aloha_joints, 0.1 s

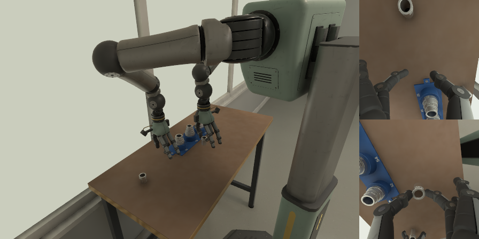R joints 83 -8 -112 98 -70 -9 17, 332 98 124, -2 0 -100, -100 0 2, 22, tips 0 -22 144, 23 78 145, 0 18 146, -23 79 145. L joints 85 50 -118 108 -61 -12 -34, 434 282 96, -2 1 -100, 100 1 -2, 45, tips 0 32 145, 23 -102 129, 0 -30 147, -23 -102 129. Torso joints 933. Base. Camera -272 716 645, 71 -55 -44, -63 -77 -5
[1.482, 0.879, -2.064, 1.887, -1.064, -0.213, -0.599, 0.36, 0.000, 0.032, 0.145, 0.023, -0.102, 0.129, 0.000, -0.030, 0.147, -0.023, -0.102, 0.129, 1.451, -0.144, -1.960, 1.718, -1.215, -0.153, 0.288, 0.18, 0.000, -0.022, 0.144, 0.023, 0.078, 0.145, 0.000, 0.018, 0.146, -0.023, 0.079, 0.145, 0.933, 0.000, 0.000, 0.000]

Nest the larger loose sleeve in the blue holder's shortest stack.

[1.480, 1.014, -2.093, 1.900, -1.029, -0.224, -0.728, 0.37, 0.000, 0.033, 0.145, 0.023, -0.103, 0.129, 0.000, -0.030, 0.147, -0.023, -0.103, 0.129, 1.497, -0.073, -1.956, 1.660, -1.197, -0.089, 0.161, 0.06, 0.000, -0.013, 0.142, 0.023, 0.078, 0.145, 0.000, 0.005, 0.141, -0.023, 0.079, 0.145, 0.933, 0.000, 0.000, 0.000]
